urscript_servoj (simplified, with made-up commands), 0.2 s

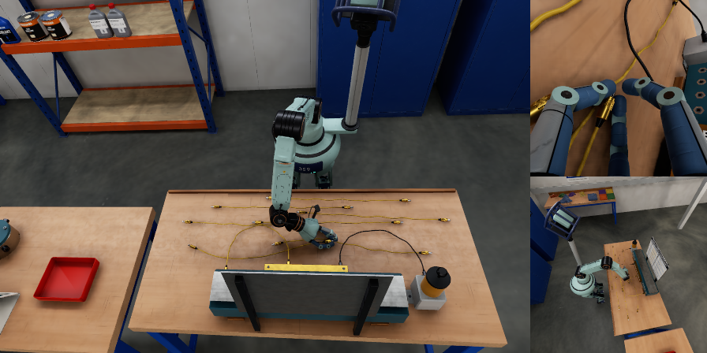R joints 13 45 100 -109 -64 91, 505 89 18, 13 82 -55, 90 14 41, 10, tips 0 -12 146, 11 7 147, -12 7 147. Torso joints 280. Base. Camera 1204 -18 1310, -62 -11 -78, -6 99 -10
servoj([0.2282, 0.7792, 1.7535, -1.9104, -1.1136, 1.5926])
rq_move(237)
set_thumb([0.000, -0.012, 0.146])
set_index([0.011, 0.007, 0.147])
set_middle([-0.012, 0.007, 0.147])
set_torso([0.280])
set_base([0.000, 0.000, 0.0000])

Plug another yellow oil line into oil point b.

servoj([0.2347, 0.7803, 1.7400, -1.9193, -1.1395, 1.5841])
rq_move(235)
set_thumb([0.000, -0.014, 0.147])
set_index([0.011, 0.007, 0.146])
set_middle([-0.011, 0.006, 0.147])
set_base([0.000, 0.000, 0.0002])
